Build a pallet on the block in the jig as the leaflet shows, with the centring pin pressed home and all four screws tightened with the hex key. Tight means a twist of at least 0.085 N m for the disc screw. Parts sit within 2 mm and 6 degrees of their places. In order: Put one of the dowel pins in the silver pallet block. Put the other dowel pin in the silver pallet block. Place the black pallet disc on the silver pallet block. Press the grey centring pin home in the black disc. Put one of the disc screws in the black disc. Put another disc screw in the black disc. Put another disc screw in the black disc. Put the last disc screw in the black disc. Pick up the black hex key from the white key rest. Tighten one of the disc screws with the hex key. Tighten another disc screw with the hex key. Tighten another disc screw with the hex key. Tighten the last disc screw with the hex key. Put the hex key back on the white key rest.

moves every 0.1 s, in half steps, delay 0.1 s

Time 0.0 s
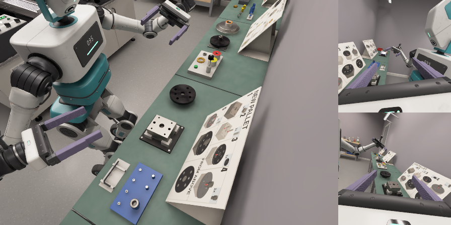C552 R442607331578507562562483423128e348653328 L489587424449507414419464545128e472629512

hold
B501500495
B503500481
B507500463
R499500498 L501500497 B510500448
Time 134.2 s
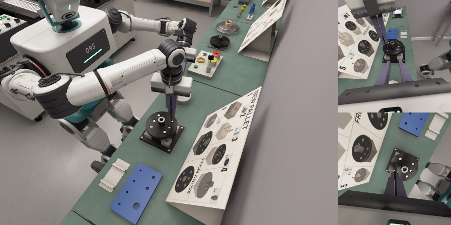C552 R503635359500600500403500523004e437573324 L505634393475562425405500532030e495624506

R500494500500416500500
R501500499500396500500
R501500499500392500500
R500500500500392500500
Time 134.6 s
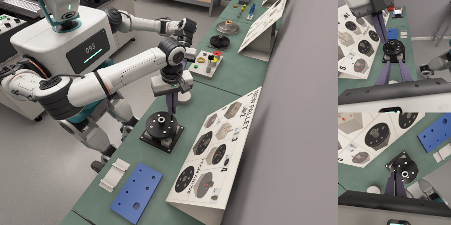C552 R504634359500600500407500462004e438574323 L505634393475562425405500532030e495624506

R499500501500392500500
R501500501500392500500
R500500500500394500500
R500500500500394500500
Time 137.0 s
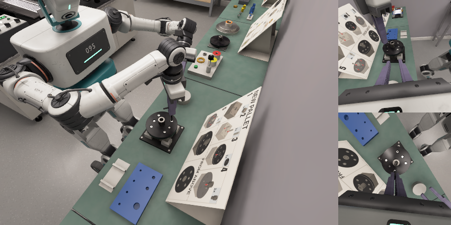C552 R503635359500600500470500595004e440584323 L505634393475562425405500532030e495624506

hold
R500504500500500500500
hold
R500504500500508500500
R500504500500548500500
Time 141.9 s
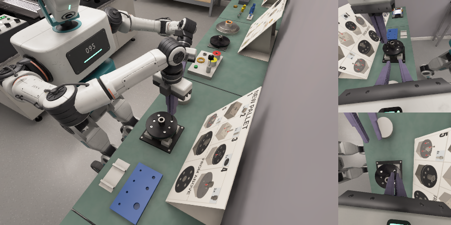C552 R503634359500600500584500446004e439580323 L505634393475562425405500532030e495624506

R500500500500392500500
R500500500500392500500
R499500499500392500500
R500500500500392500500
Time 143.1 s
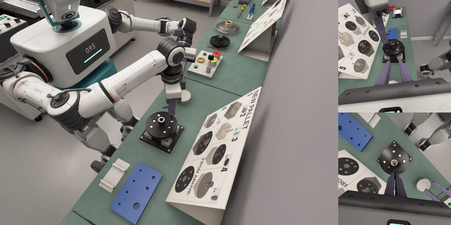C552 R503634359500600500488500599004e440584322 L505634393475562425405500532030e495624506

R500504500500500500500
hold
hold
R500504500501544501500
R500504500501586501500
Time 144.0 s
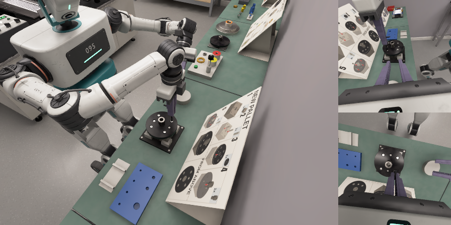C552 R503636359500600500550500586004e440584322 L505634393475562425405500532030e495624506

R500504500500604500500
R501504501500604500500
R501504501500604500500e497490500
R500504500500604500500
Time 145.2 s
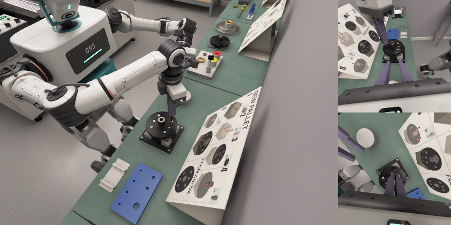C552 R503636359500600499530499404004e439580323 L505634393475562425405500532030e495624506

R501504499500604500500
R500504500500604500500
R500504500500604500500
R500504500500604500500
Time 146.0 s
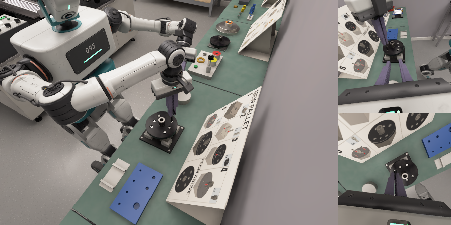C552 R503636359500600500406500467004e438577323 L505634393475562425405500532030e495624506

R500504500500568500500
R500504500501556501500
R500504500501548501500
R500504500500542500500
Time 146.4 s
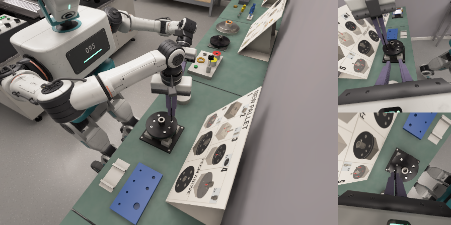C552 R503636359500600500401500513005e438576323 L505634393475562425405500532030e495624506

R500504500500536500500e499490501
R501504499500528500500
R501504499500518500500
hold
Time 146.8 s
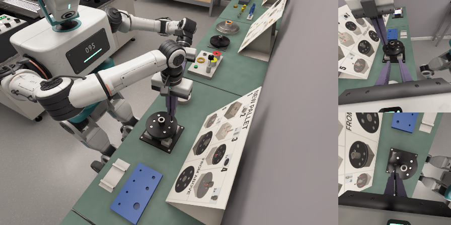C552 R503636359499600500408499540005e438574323 L505633393475562425405500532030e495624506

hold
R500504500500482497500
R500500500500464497500
R490482504500474500500
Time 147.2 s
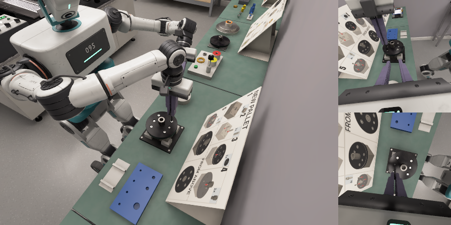C552 R503636359499600500409499540005e438574323 L505634393475562425405500532030e495624506

R475462512
R450466527
R437488531500500500500
R447508527
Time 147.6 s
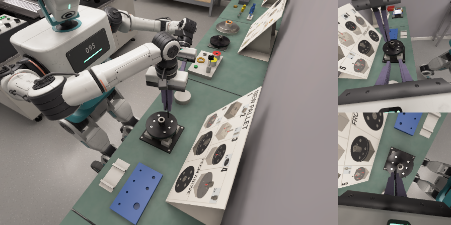C552 R500631361500600500403500526005e435571321 L505634393475562425405500532030e495624506

R466516518501492501500
R485512510501454501500
R496504504501414501500
R500500500499396501500
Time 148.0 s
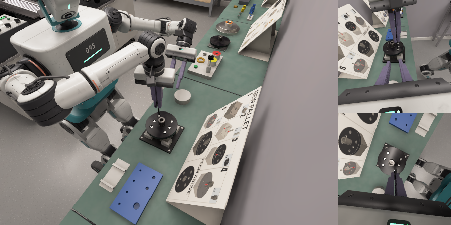C552 R490633366501600500401501511004e433572318 L505634393475562425405500532030e495624506

R500500500500392500500
R500500500500390500500
R500500500500390500500
R500502500499392499500
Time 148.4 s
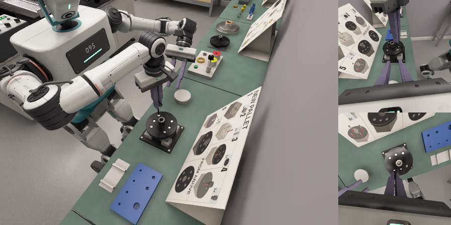C552 R490633367500600500423500436004e434575317 L505634393475562425405500532030e495624506

R501500501500392500500
R500500500500390500500
R500500500500390500500
R500500500500392500500
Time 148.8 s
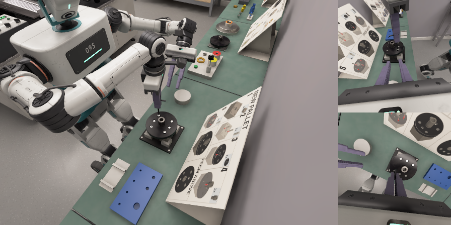C552 R490633367500600500494500400004e435578317 L505634393475562425405500532030e495624506

R500500500500392500500
R500500500500390500500
R500500500500390500500
R499500501500390500500
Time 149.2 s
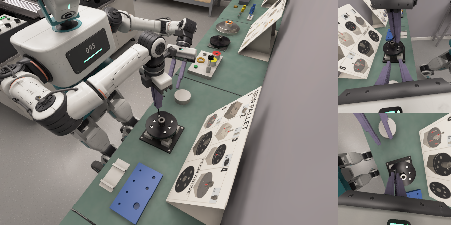C552 R490633366500600500569500428004e435581317 L505634393475562425405500532030e495624506

R499502501500390500500e497488500
R500500500500392500500
R501498499500392500500
R499500499499390501500e501504501
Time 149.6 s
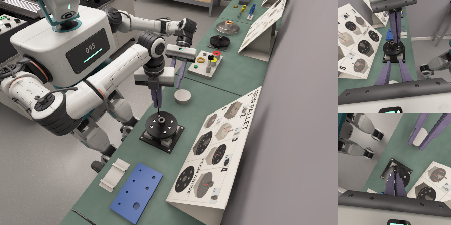C552 R490633367501600500600499492004e435580317 L505634393475562425405500532030e495624506

R500500500499390501500
R500500500500392500500e501500501
R500500500500392500500e496488499
R500500500500390500500
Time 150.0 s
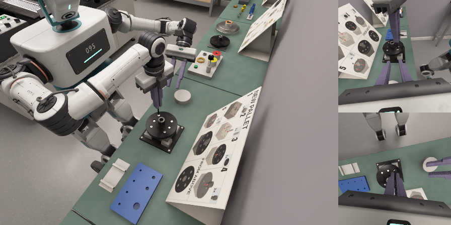C552 R490633367500600500574500567004e435581317 L505634393475562425405500532030e495624506

R500500500500398500500
R500500500500436500500
R500500500
hold
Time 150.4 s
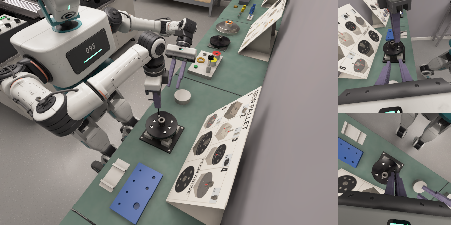C552 R490633366500600500505500600004e435581317 L505634393475562425405500532030e495624506

R500500500500500500500
R500500500
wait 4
R500502500
R500506500
R501512499
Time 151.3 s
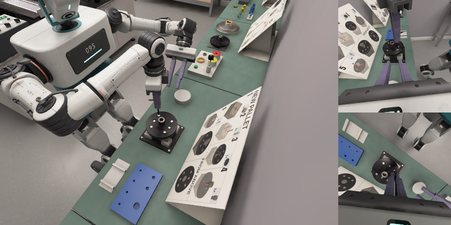C552 R490633367500600500503500600004e435581317 L505634393475562425405500532030e495624506

R501514499
R500510500
hold
hold
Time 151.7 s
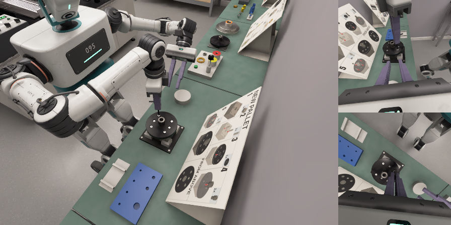C552 R490635366500600500503500600004e435582316 L505633393475562425405500532030e495624506

R500504500500546500500
R500504500500592500500e499488501
R500504500500610500500
R500504500501612501500
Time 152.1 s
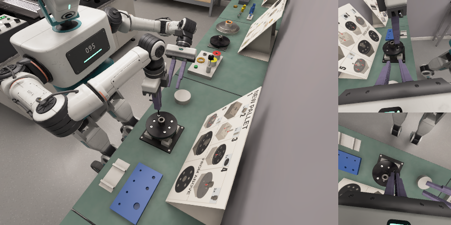C552 R490635366501600500536500593004e435581317 L505634393475562425405500532030e495624506

R500504500501612501500
R500504500500612500500
R500504500500612500500
R501504501500612500500e496484502
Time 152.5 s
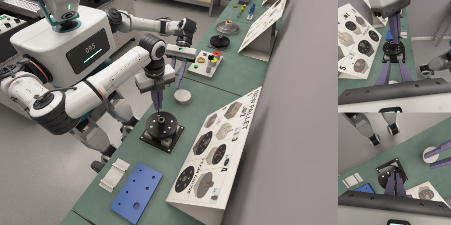C552 R490635366500600500593500536004e435579317 L505634393475562425405500532030e495624506

R501504501500612500500
R501504501500612500500
R500504500501612499500
R500504500501612499500
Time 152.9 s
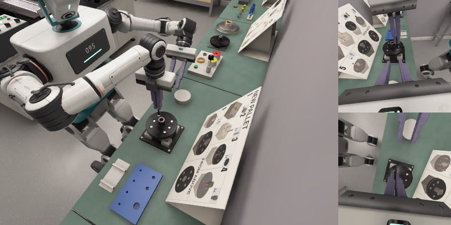C552 R490635367500600500589500455004e434576317 L505634393475562425405500532030e495624506

R500504500500612500500
R501504501500612500500
R501504501500612500500e496480504
R500504500500612500500
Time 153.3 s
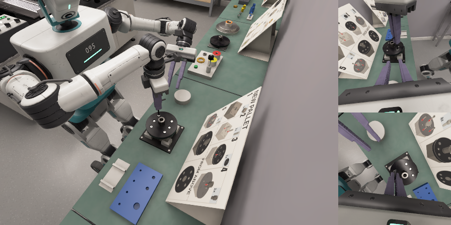C552 R490635367500600500527500404004e433573317 L505634393475562425405500532030e495624506

R500504500500612500500
R500504500500612500500
R500504500500612500500
R500504500500612500500
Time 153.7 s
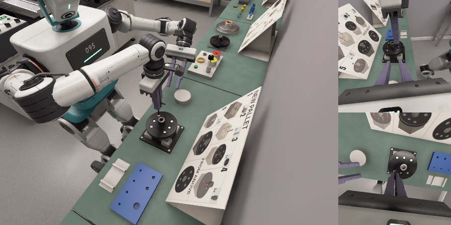C552 R490635366500600500447500415004e432569318 L505634393475562425405500532030e495624506

R500504500500612500500e495474511
R500504500499612501500
R500504500499612501500
R500502500500604500500
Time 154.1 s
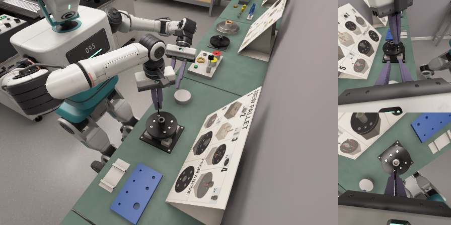C552 R490635366500600500402500483004e431564320 L505634393475562425405500532030e495624506

R500496500500566500500
R500488500500516500500
R500488500500458500500
R500494500500416500500
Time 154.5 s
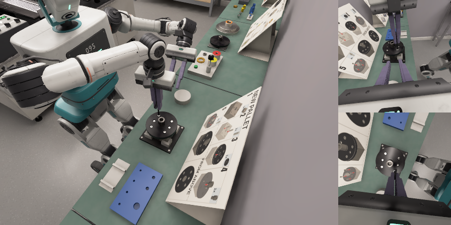C552 R490635366500600500405500531004e430561321 L505634393475562425405500532030e495624506

R501500499500398500500
R500500500500394500500
R500500500500392500500
R500500500500392500500
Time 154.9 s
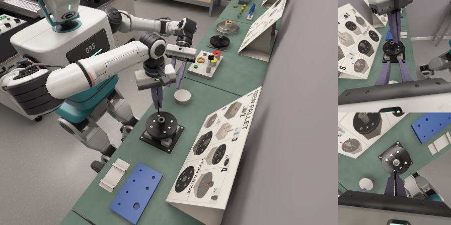C552 R490633366500600500408500461004e431565320 L505634393475562425405500532030e495624506

R501500501500392500500
R500500500499392499500
R500500500500392500500e503510497
R500500500500392500500
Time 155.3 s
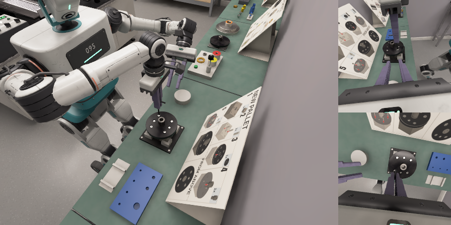C552 R490633367500600500466500406004e432570318 L505634393475562425405500532030e495624506

R500500503500392500500
R500502500500394500500
R500500500500394500500
R500500500500392500500
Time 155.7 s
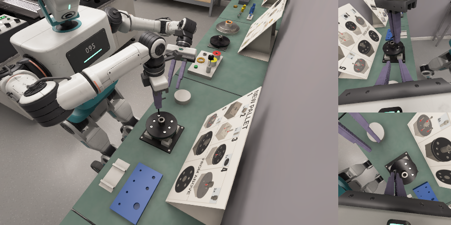C552 R490633367500600500544500410004e433573318 L505634393475562425405500532030e495624506

R500500500500392500500
R500500500500392500500
R500500500500392500500
R499500499499392501500
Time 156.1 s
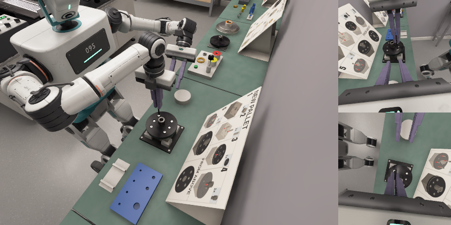C552 R490633367500600500596500470004e434576317 L505634393475562425405500532030e495624506

R499502499499392501500
R499500501500394500500e503508500
R500500500500394500500
R500500500500392500500
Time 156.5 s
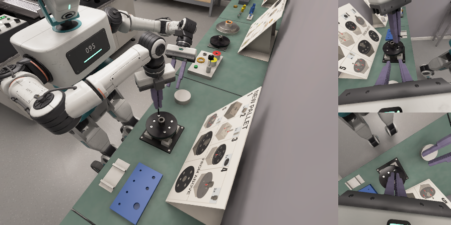C552 R490633367500600500587500549004e435579317 L505634393475562425405500532030e495624506

R500500500500392500500
R500500500500392500500
R500500500500392500500
R500502500500400500500
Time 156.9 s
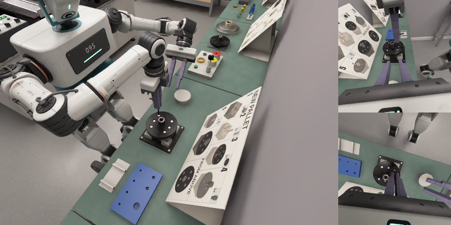C552 R490633366500600500525500597004e435582317 L505634393475562425405500532030e495624506

R500508500499438499500
R500514500499478499500
R500512500
hold
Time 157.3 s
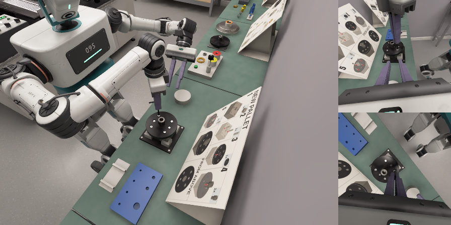C552 R490634366500600500477500597004e436584316 L505634393475562425405500532030e495624506

hold
R500504500501546501500e499490501
R500504500501592501500
R500504500500612500500
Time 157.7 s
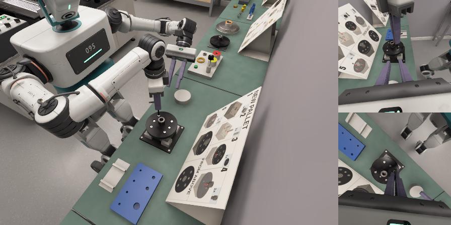C552 R490635366500600500499500600004e435583316 L505634393475562425405500532030e495624506

R500504500500612500500
R500504500500612500500
R500504500500614500500
R500504500500614500500
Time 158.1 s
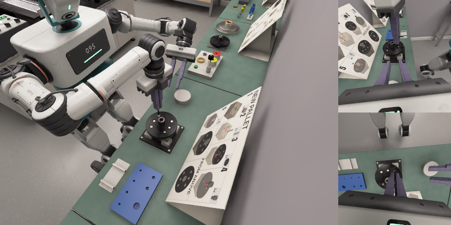C552 R490635367500600500573500568004e435581317 L505634393475562425405500532030e495624506

R501504501501612501500
R501504501500612500500
R500504500500614500500
R500504500501614499500
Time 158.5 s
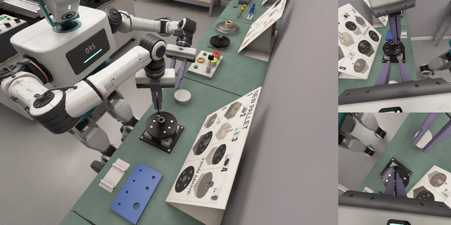C552 R490635367500600499600500491004e435579317 L505634393475562425405500532030e495624506

R500504500501612499500e494484497
R501504501500612500500
R501504501500612500500
R501504501500612500500
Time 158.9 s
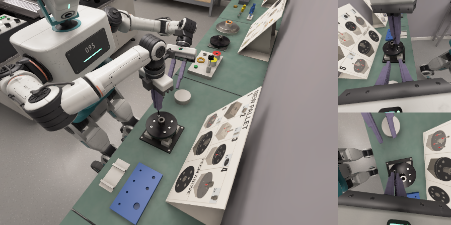C552 R490635367500600500560500420004e434576317 L505633393475562425405500532030e495624506

R500504500501612499500
R500504500501612499500
R501504499500612500500e493478504
R503504500500614500500
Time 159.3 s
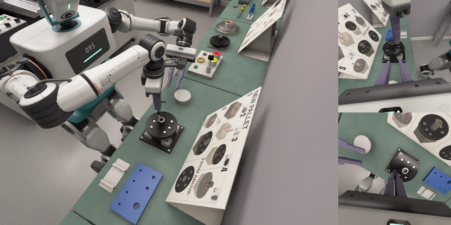C552 R490635367500600500482500402004e433573317 L505634393475562425405500532030e495624506

R500504500500614500500
R500504500500612500500
R500504500500612500500
R500504500500612500500
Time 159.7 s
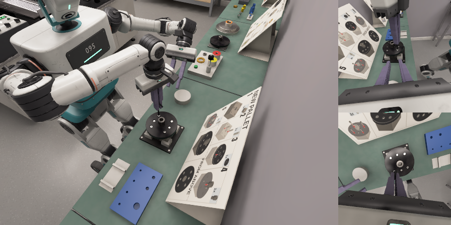C552 R490635366500600500415500448004e432569318 L505633393475562425405500532030e495624506

R500502500500604500500
R500496500499566501500
R500488500499518501500
R500488500500460500500
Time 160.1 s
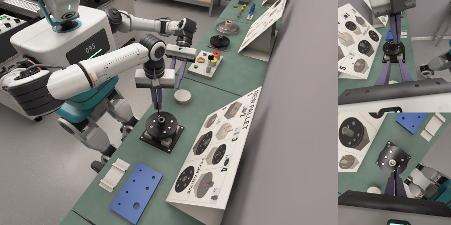C552 R490635367500600500400500505004e431565320 L505634393475562425405500532030e495624506

R500494500500414500500
R501500499500396500500
R501500501500394500500
R500500500500392500500
